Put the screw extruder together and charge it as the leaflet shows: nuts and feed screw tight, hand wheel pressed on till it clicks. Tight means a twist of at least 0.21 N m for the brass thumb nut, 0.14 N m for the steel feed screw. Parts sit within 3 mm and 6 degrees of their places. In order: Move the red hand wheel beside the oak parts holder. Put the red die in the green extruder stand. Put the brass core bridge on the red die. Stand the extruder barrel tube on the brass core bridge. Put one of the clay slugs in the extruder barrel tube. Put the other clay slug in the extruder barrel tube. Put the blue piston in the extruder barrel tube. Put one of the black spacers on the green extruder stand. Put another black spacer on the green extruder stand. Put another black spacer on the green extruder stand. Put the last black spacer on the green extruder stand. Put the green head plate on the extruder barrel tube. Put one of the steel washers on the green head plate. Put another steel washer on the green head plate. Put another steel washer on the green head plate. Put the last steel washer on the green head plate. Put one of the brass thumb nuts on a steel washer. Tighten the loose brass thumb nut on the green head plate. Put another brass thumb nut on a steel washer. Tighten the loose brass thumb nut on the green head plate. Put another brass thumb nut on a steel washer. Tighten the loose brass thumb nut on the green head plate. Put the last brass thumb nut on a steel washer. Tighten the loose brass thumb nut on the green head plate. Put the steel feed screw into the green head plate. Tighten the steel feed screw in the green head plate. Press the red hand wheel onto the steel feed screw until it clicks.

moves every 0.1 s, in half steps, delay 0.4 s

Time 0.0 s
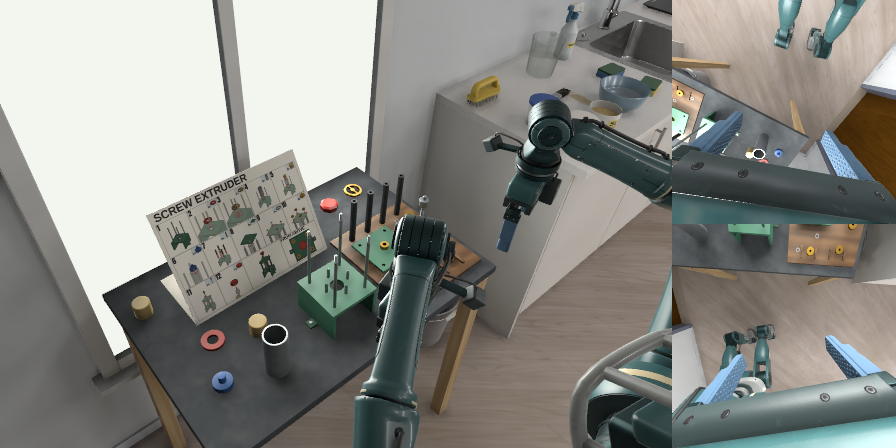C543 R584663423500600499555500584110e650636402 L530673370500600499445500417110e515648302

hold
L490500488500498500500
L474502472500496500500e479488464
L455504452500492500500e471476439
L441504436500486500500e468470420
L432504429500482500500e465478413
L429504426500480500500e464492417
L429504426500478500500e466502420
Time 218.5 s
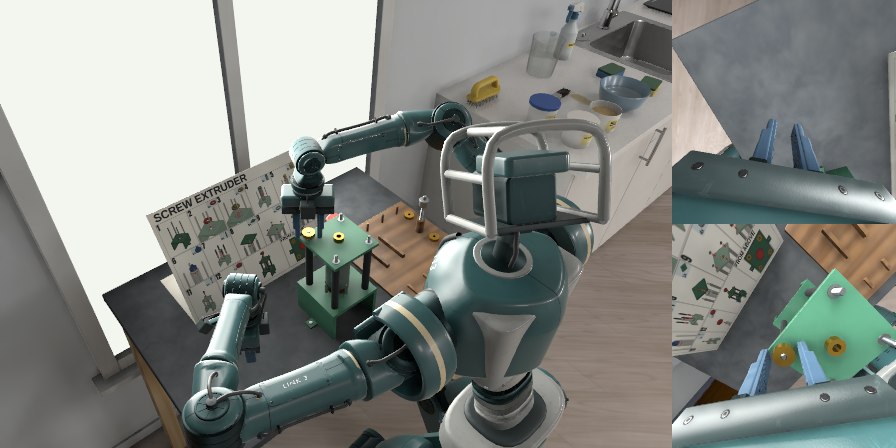C543 R490710466501600500598499521038e561651488 L459752416500600500488500599022e460685341

R500502500500396498500e497516508
R500502500500396498500
R500500498500396498500
R500500500500396500500e497516508
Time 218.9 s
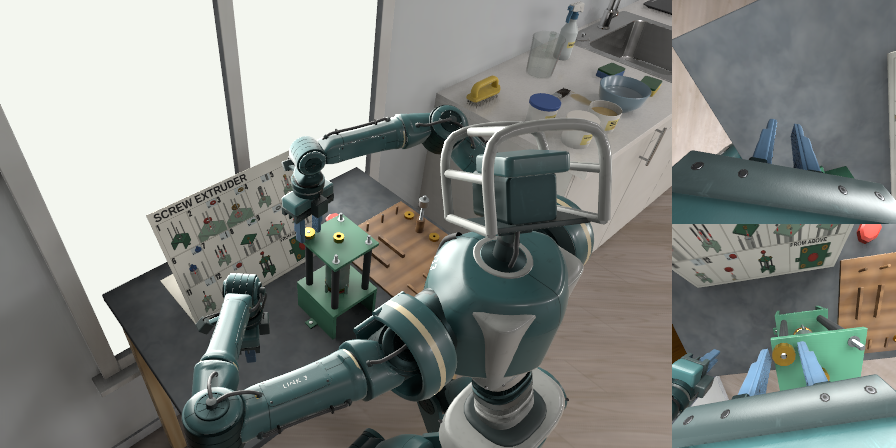C543 R490710466500600500555500584038e560655492 L459752416500600500488500599022e460685341

R500500500500396500500
R500500500500396500500e497512506
R500500500500398500500
R500500500500398498500
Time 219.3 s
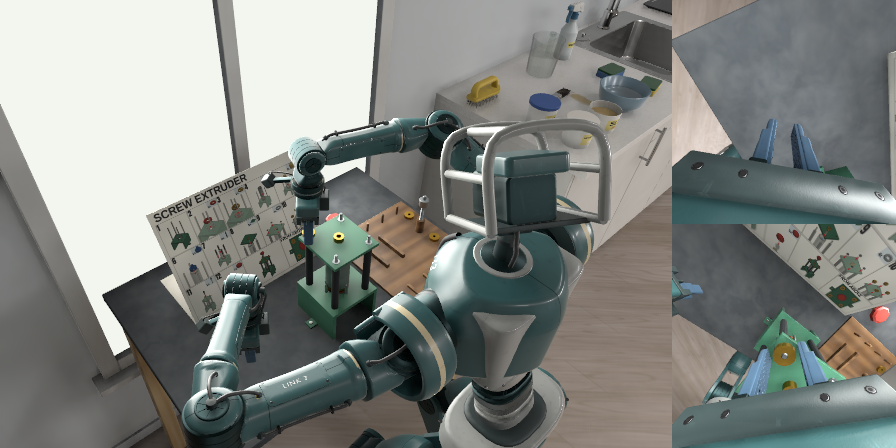C543 R490710466501600500479500598038e559659493 L459752416500600500488500599022e460685341

R500500500500396498500e498512502
R500500500500394500500
R500500500500396500500
R500502500500396500500e497512504
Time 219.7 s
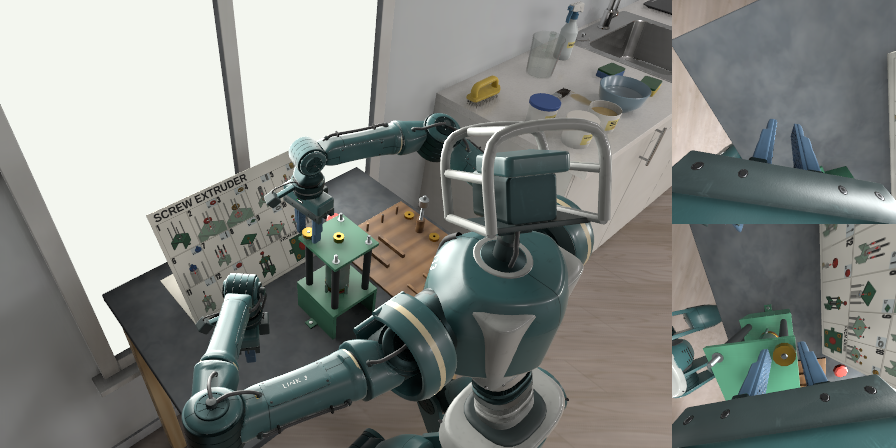C543 R490710466501600500416501555038e559663494 L459752416500600500488500599022e460684341

R500502500500396500500
R500500500500396500500
R500500500500398500500e498508502
R500500500500396500500
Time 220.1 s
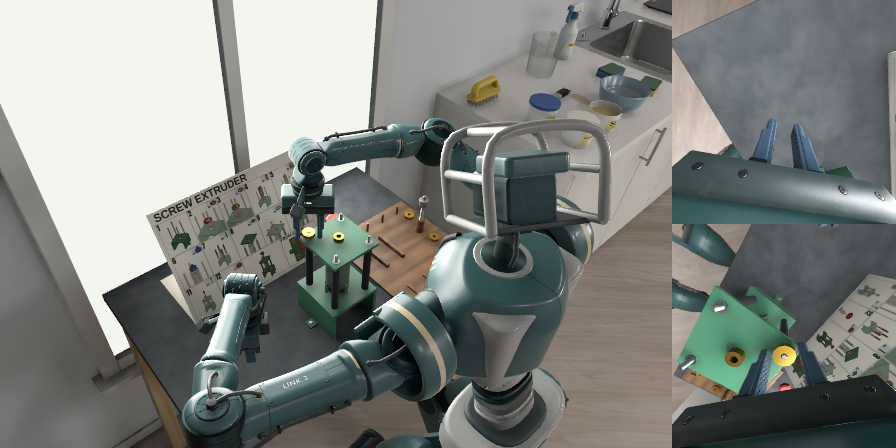C543 R490710466501600500402501479038e558665495 L459752416500600500488500599022e460685341

R500498500500396500500
R500500500500404498500e498506500
R500500500500440500500
R500500500500478500500
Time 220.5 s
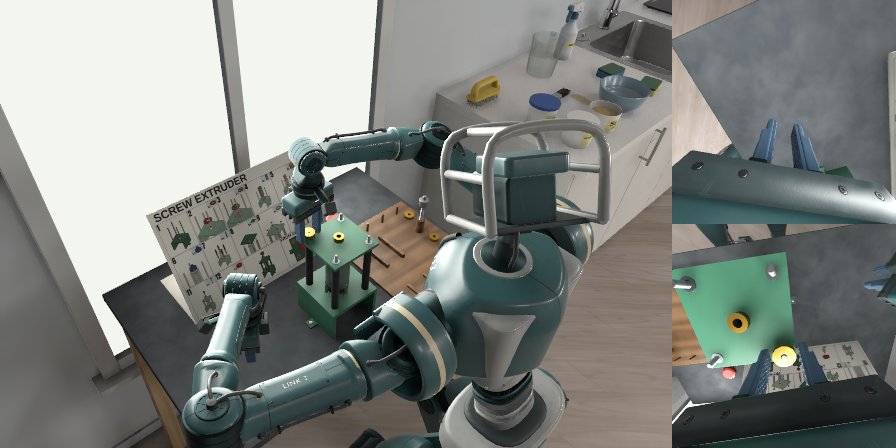C543 R490710466500600500446500416038e558668496 L459752416500600500488500599022e460685341

hold
R500500500500500500462
hold
hold
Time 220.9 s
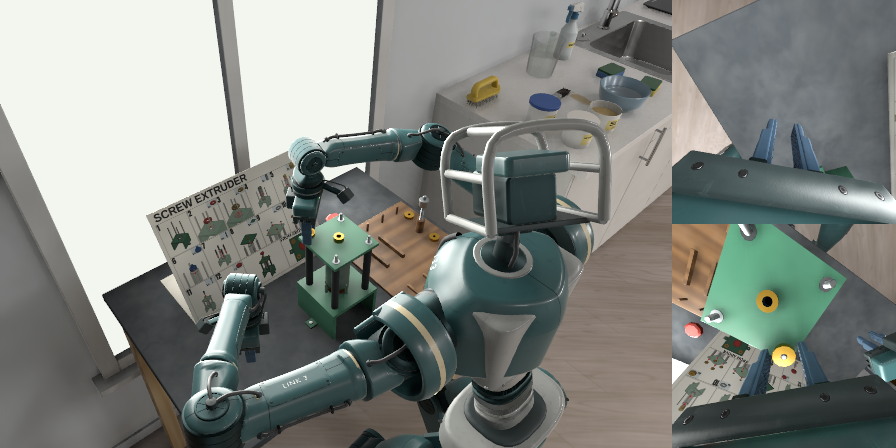C543 R490710466501600500489500401038e557669496 L459752416500600500488500599022e460684341

R500500500
R500500500500508500500
R500500500500544500500
R500500500500582500500
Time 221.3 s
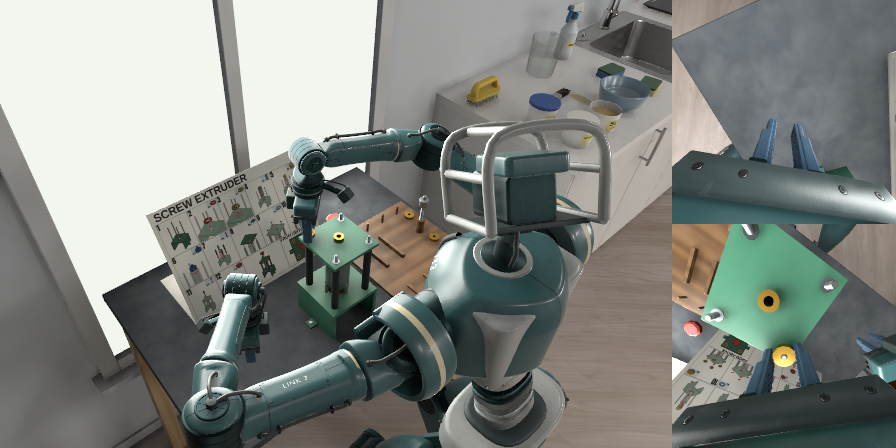C543 R490710466501600500489500401027e557669496 L459752416500600500488500599022e460685341

R500500500500600500500e504490499
R500500500500604500500
R500500500500606500500e503486496
R500500500502604500500
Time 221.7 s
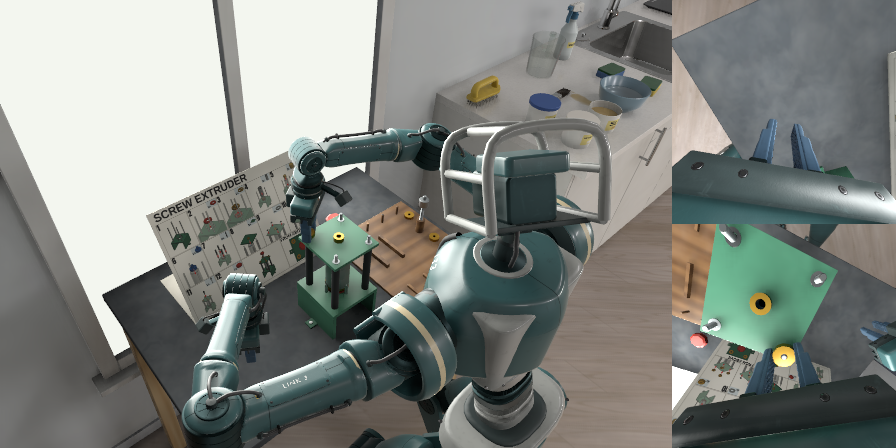C543 R490710466501600500458500409027e557668496 L459752416500600500488500599022e460684341

R500500500502604500500
R500500502500604502500e504486499
R500500502500604502500
R502500502502604500500
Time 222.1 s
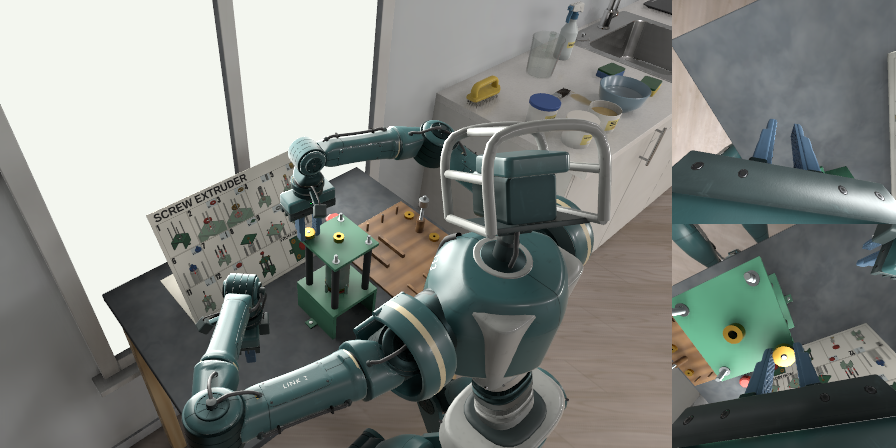C543 R490710466501600500406501465027e558666495 L459752416500600500488500599022e460685341

R502500500502604500500e505484497
R502500500502604500500
R502500500502604500500e505484495
R502500500500604500500
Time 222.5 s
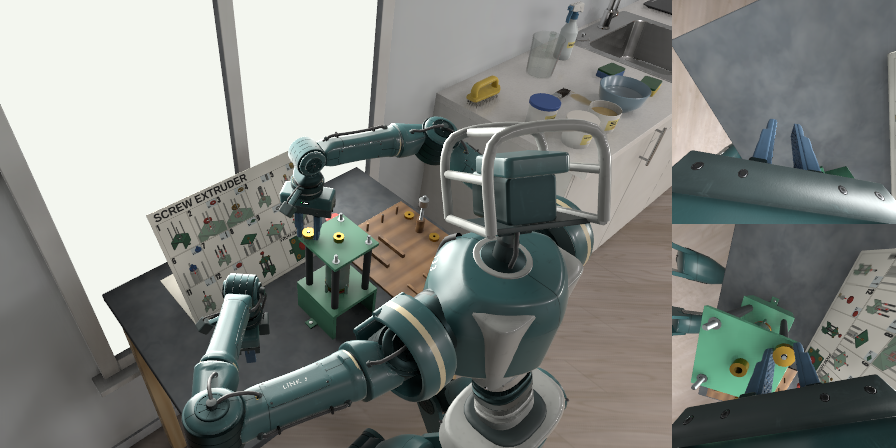C543 R490710466501600499409501541027e558663494 L459752416500600500488500599022e460685341

R502500500500604500500e505480493
R502500500502604500500
R502500500502604500500
R502500500500604500500e506482491
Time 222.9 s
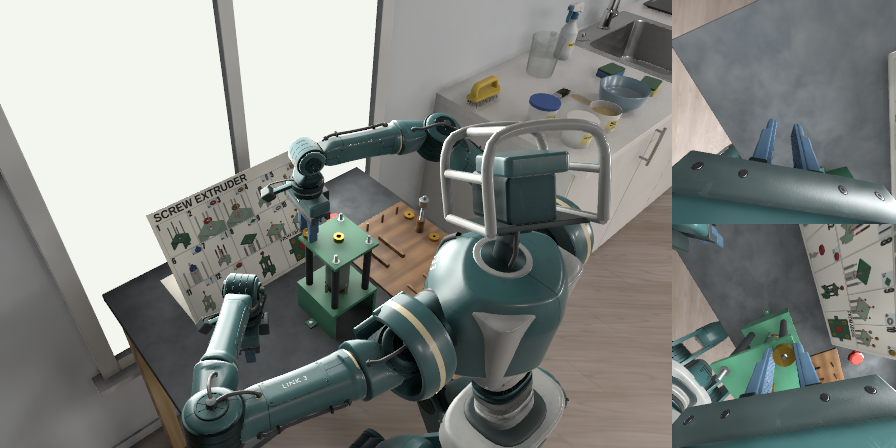C543 R490710466501600499465501594027e559660493 L459752416500600500488500599022e460685341

R502500500500604500500
R502500500502604500500
R502500500502604500500e504480488
R502500500500604500500
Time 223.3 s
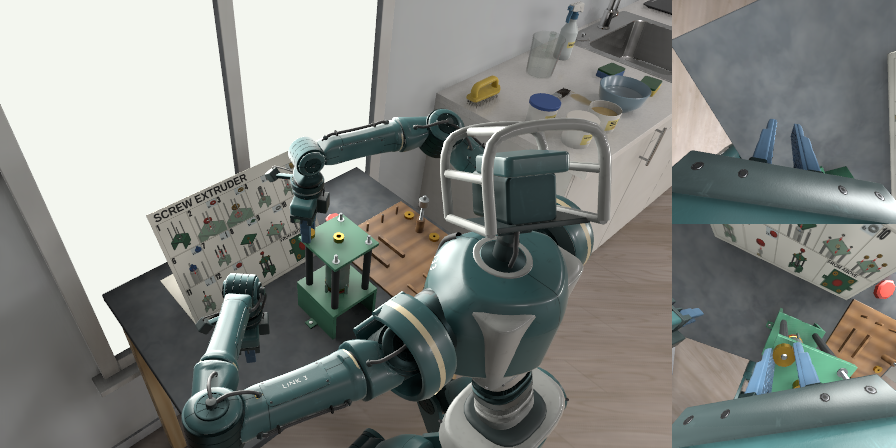C543 R490710466501600499542500591027e560656491 L459752416500600500488500599022e460685341

R502500500500604500500e504476485
R502500500502604500500
R500500500502604500500
R500500500502604502500e505480483
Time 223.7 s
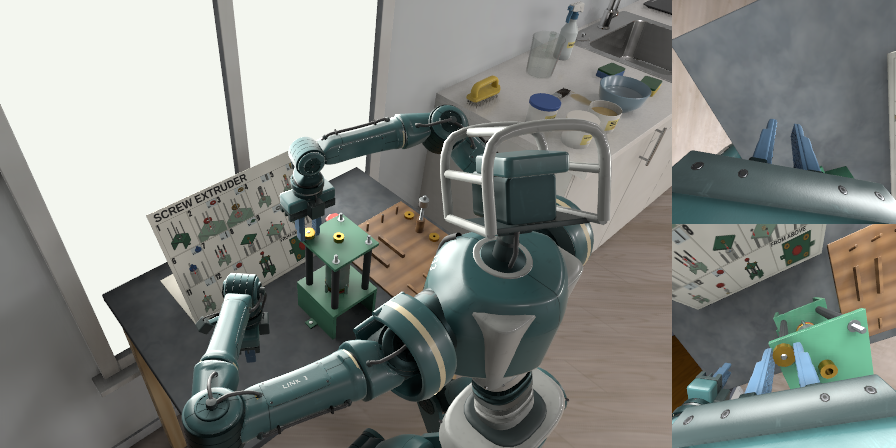C543 R490710466501600499594499535027e561653489 L459752416500600500488500599022e460685341

R500500500502604502500
R500500500500596500500e505480481
R500500500500560500500
hold
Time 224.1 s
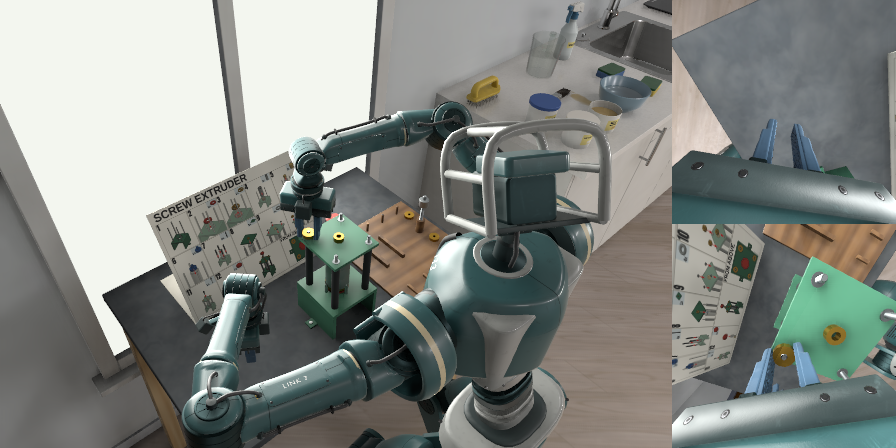C543 R490710466501600500595499467027e561649487 L459752416500600500488500599022e460685341

hold
hold
R500500500502500500515
R500500500502500500511
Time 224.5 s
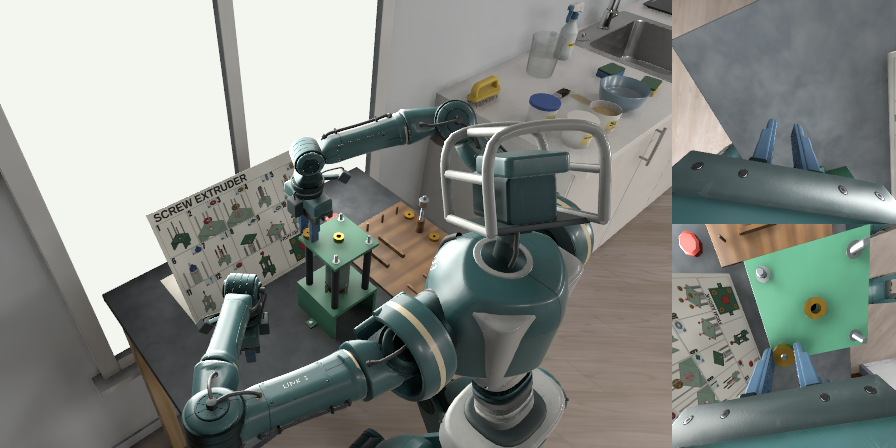C543 R490710466501600499562499422027e562645483 L459752416500600500488500599022e460685341

hold
hold
R500500500500476500500
R500500500500434500500
R500500500498406500500e499516518
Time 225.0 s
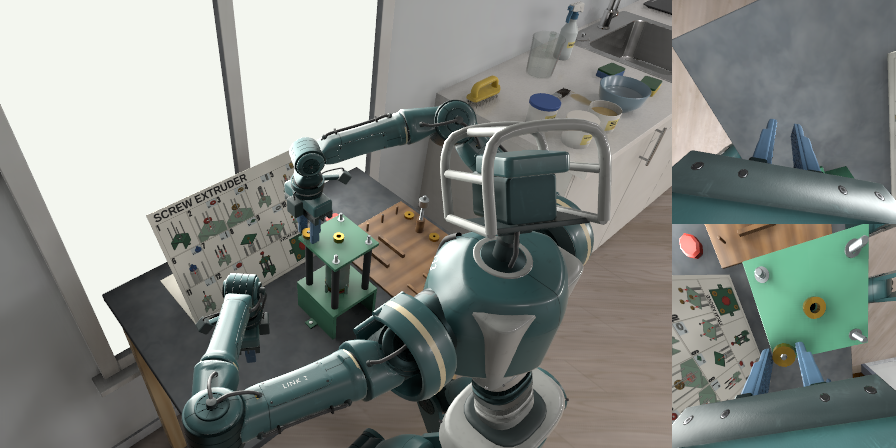C543 R490710466501600500562500422038e562645483 L459752416500600500488500599022e460685341

R500500500498398500500
R500500500500396500500
R500500500500396498500e498518514
R500500500500398498500
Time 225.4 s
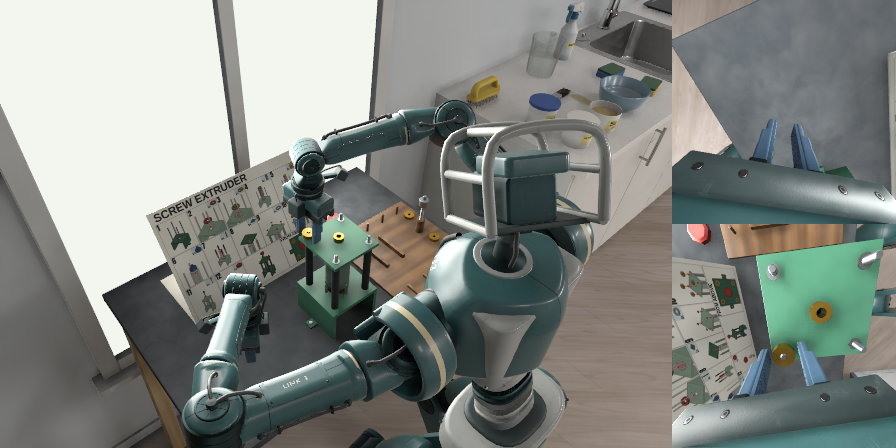C543 R490710466501600500584500446038e562648485 L459752416500600500488500599022e460685341

R500500500500396500500
R500500500500396500500e498518514
R500500500500396498500
R500500498500396498500
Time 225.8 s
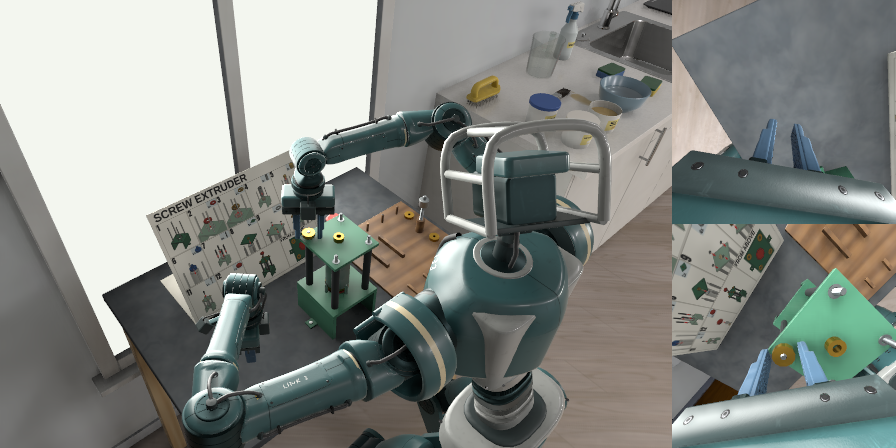C543 R490710466501600500598499521038e561652489 L459752416500600500488500599022e460685341

R500502500500396500500e497514508
R500502502500396500500
R500500500500396500500
R500500500500396500500e497516508
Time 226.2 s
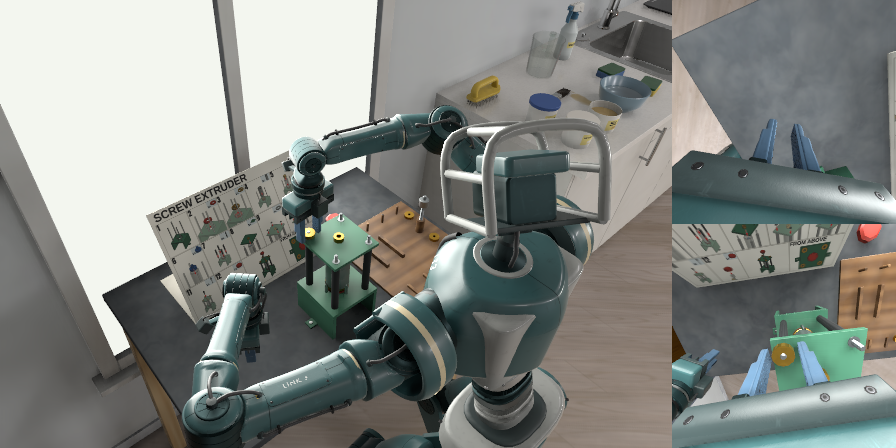C543 R490710466501600500563500578038e560655491 L459752416500600500488500599022e460685341

R500500500500396498500
R500500500500396498500
R500500500500396500500e497512506
R500500500500398500500
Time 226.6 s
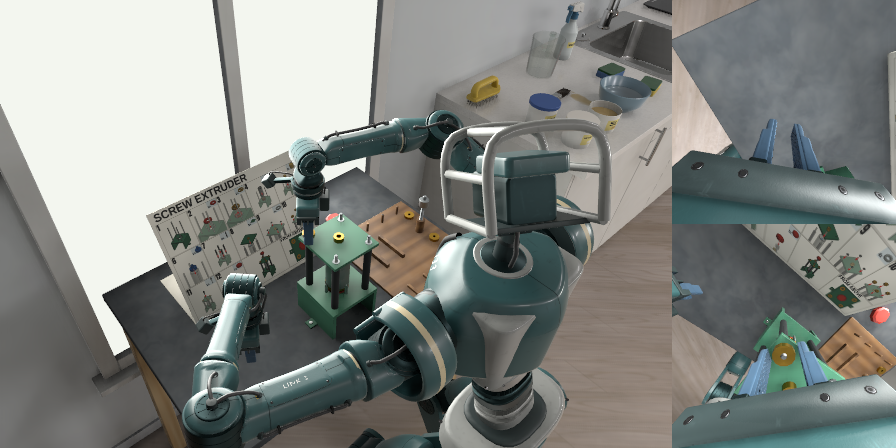C543 R490710466500600500479500598038e559660493 L459752416500600500488500599022e460685341

R500500500500396500500
R500500500500396500500e497512504
R500500500500396500500
R500500500500396500500e498508502
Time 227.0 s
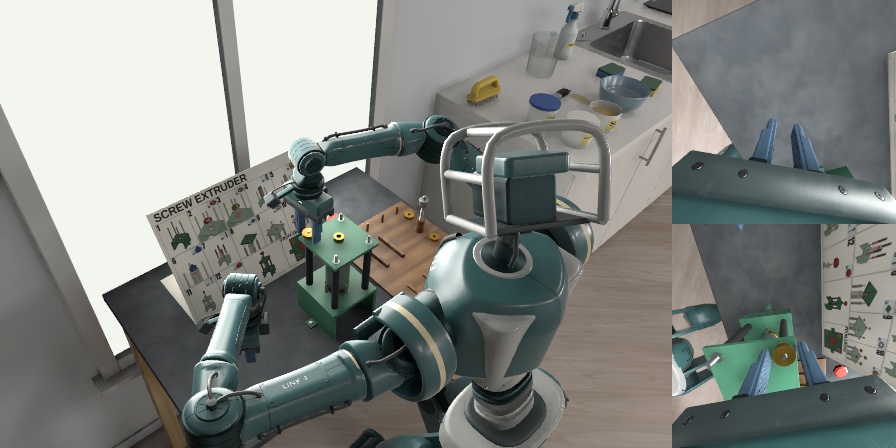C543 R490710466501600500416501554038e559663494 L459752416500600500488500599022e460685341

R500502500500396500500
R500500500500396500500
R500500500500396500500e498508502
R500500500500398500500
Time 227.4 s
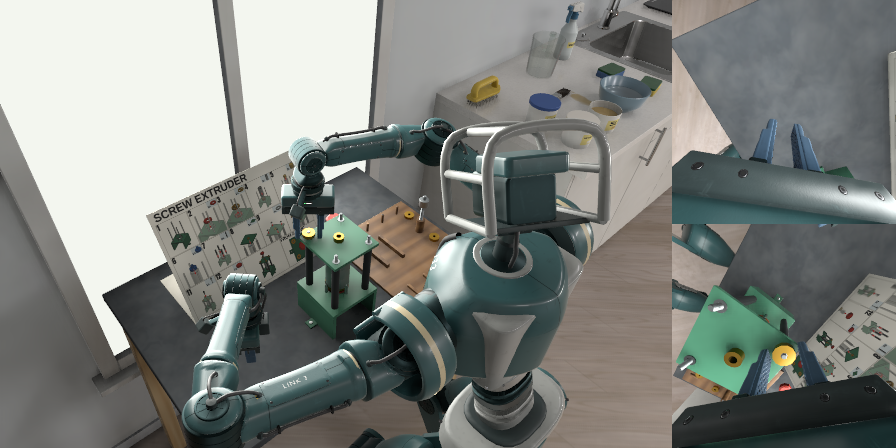C543 R490710466501600500402500479038e558666495 L459752416500600500488500599022e460685341

R500500500500396498500
R500502500500420500500
R500500500500462500500
R500500500502490500500
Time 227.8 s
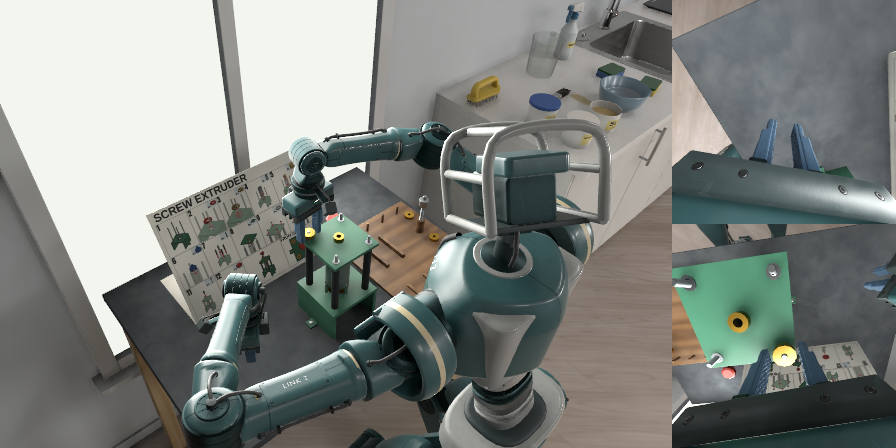C543 R490710466500600499438500422038e558668496 L459752416500600500488500599022e460685341

hold
R500500500500500500462
hold
hold
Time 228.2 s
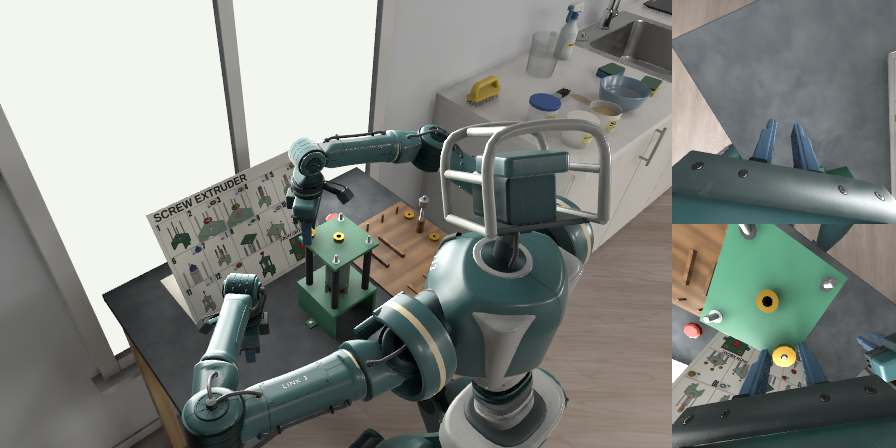C543 R490710466501600500489500401038e557670496 L459752416500600500488500599022e460685341

R500500500
hold
hold
R500500500500524500500e502490498
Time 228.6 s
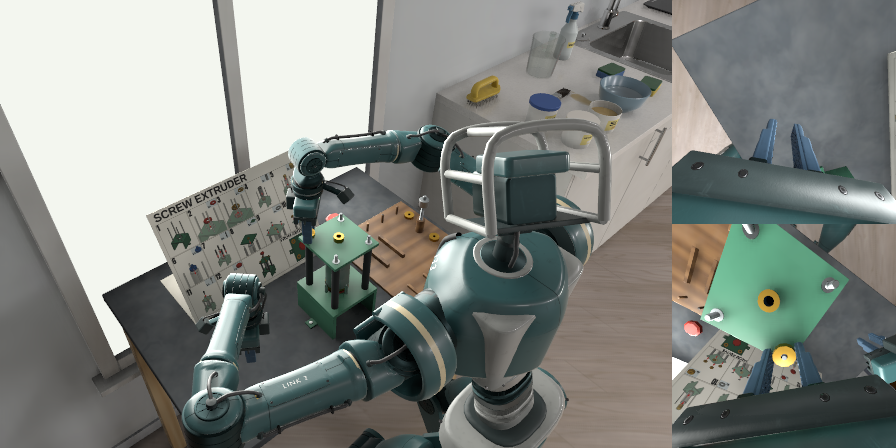C543 R490710466501600500490500401028e557670496 L459752416500600500488500599022e460685341

R500500500500566500500
R500500500500594500500
R500500500500604502500e504490501
R500500500500604502500
R500500500500604500500
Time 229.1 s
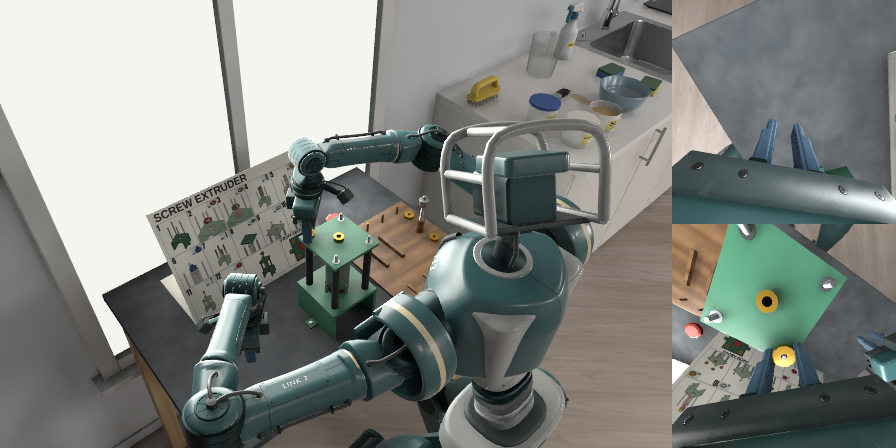C543 R490710466501600500476500403027e557668495 L459752416500600500488500599022e460685341

R500500500500604500500e503486496
R500500500500604500500
R500500500500604500500
R500500502500604500500e505484497
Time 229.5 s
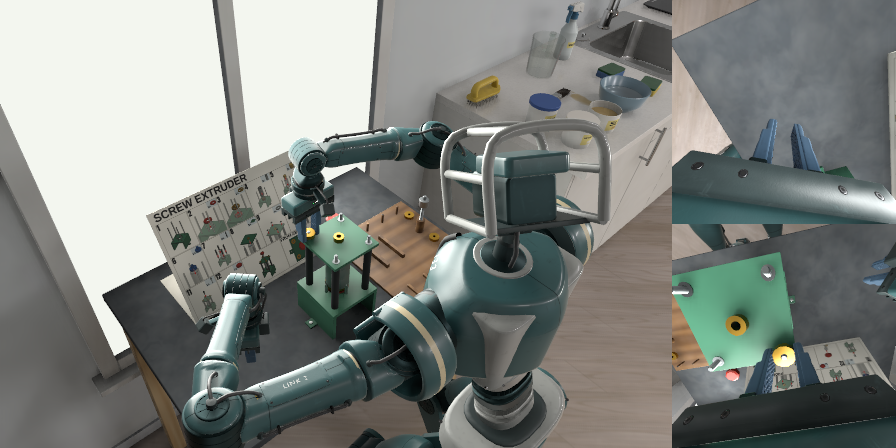C543 R490710466501600500415500448027e558667495 L459752416500600500488500599022e460685341

R502500500500604500500
R502500500502604502500
R502500500502604500500e505484495
R502500500500604500500
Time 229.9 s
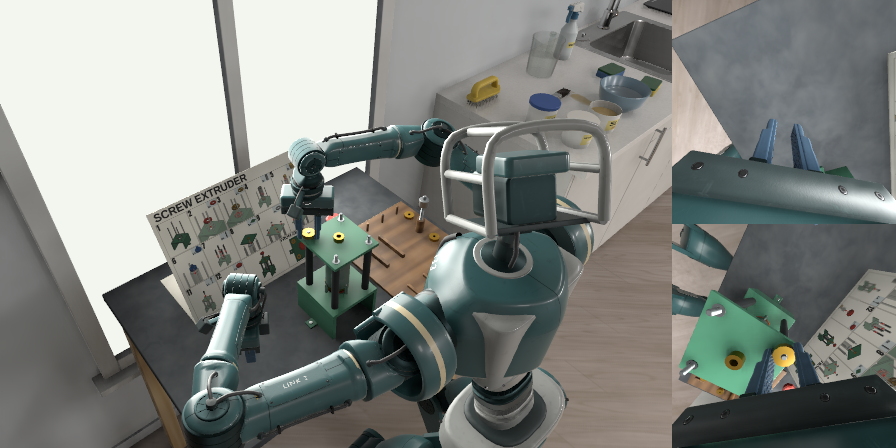C543 R490710466501600500401501513027e558665495 L459752416500600500488500599022e460685341

R502500500500604500500
R502500500500604500500e505482493
R502500500500604500500
R502500500502604500500
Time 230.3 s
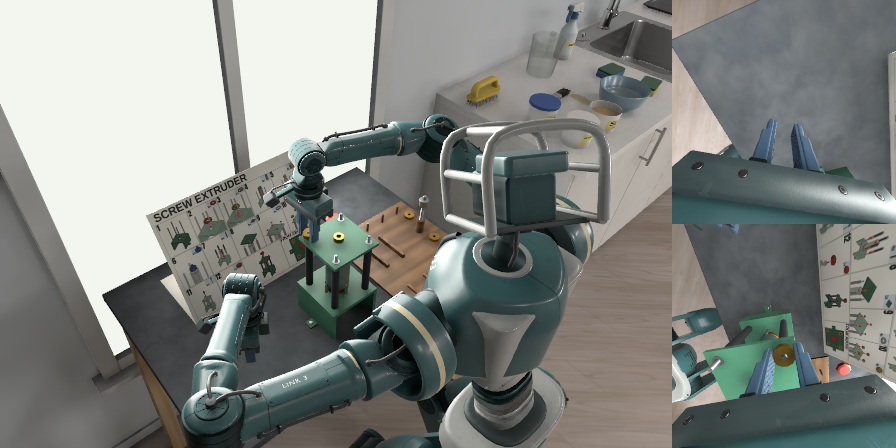C543 R490711466501600500448501585027e559661494 L459752416500600500488500599022e460685341

R502500500502604500500e506480491
R502500500500604500500
R502500500500604500500e506478489
R502500500502604500500
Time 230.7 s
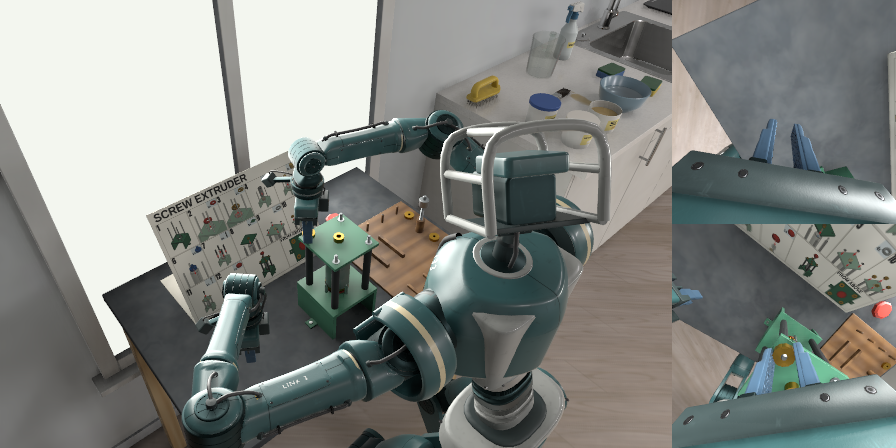C543 R490711466501600499523500597027e560658492 L459752416500600500488500599022e460685341

R502500500502604500500
R502500500502604500500e504478485
R500500500502602500500
R500500500502604502500
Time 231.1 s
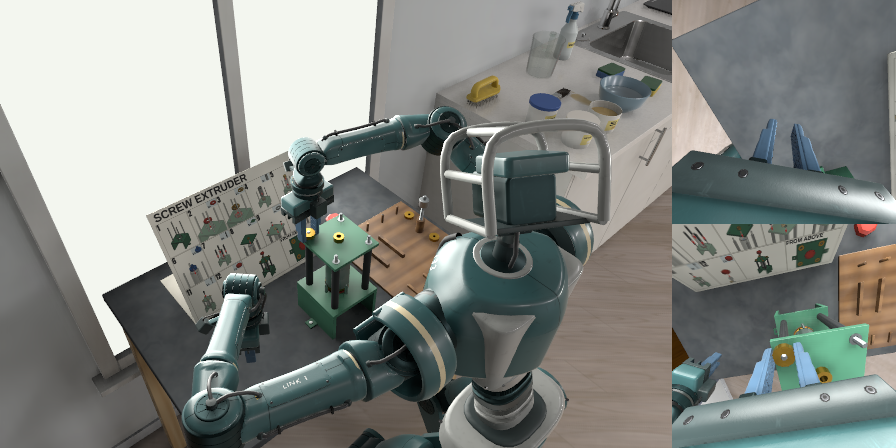C543 R490711466501600499585500552027e561653490 L459752416500600500488500599022e460685341

R500500500500604502500e505478483
R500500500500604502500
R500500500502580500500
R500500500502538500500
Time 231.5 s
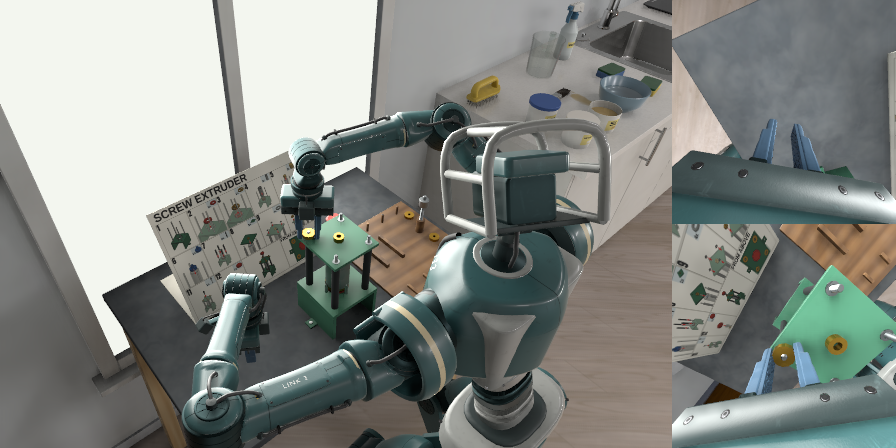C543 R490711466501600500597499477027e561649487 L459752416500600500488500599022e460685341

hold
hold
R500500500500500500514
R500500500500500500511
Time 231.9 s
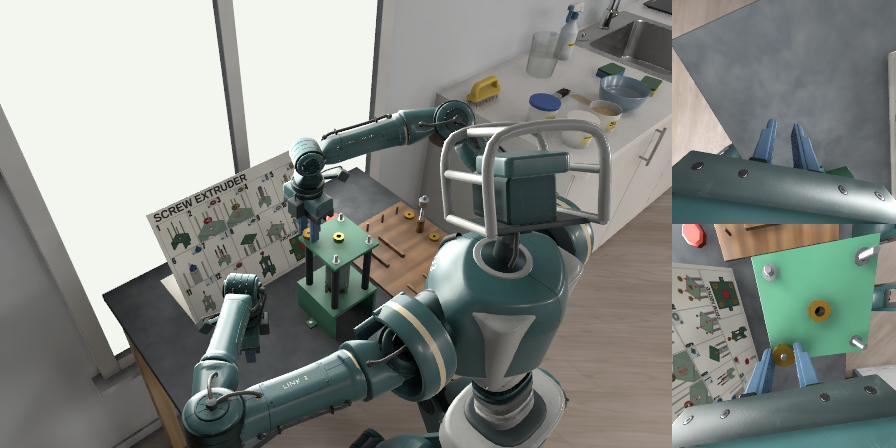C543 R490711466501600500564499423027e562646484 L459752416500600500488500599022e460685341

hold
hold
R500498500502492500500
R500500500500456500500e501504506
